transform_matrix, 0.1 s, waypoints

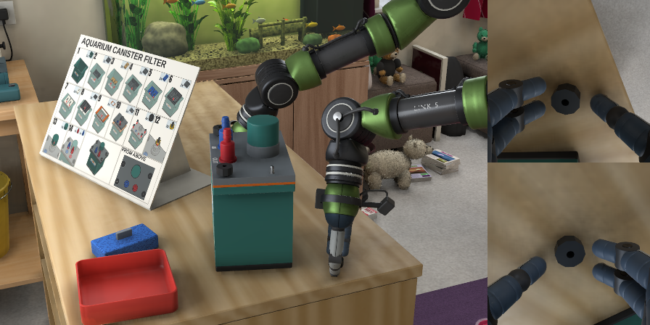R 651 -200 22, -10 9 -99, -94 32 12, 40, tips 0 -28 145, 12 29 147, -12 28 146. L 515 58 20, 2 -13 -99, 20 97 -12, 38, tips 0 28 145, 12 -28 147, -12 -28 147. Base. Camera 666 1128 672, 0 -92 -40, -100 0 -2
right matrix: -0.329 -0.939 -0.097 0.651 -0.943 0.321 0.091 -0.200 -0.054 0.122 -0.991 0.022; gripper: 0.040; thumb: 0.000 -0.028 0.145; index: 0.012 0.029 0.147; middle: -0.012 0.028 0.146
left matrix: -0.979 0.201 0.020 0.515 0.197 0.972 -0.130 0.058 -0.046 -0.123 -0.991 0.020; gripper: 0.038; thumb: 0.000 0.028 0.145; index: 0.012 -0.028 0.147; middle: -0.012 -0.028 0.147
base: 0.000 0.000 0.000

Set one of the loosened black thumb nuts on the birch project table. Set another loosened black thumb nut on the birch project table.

right matrix: -0.331 -0.939 -0.096 0.652 -0.942 0.323 0.090 -0.199 -0.054 0.121 -0.991 0.023; thumb: 0.000 -0.029 0.145
left matrix: -0.980 0.197 0.025 0.515 0.192 0.972 -0.133 0.059 -0.051 -0.125 -0.991 0.019; gripper: 0.041; thumb: 0.000 0.031 0.146; index: 0.012 -0.028 0.146
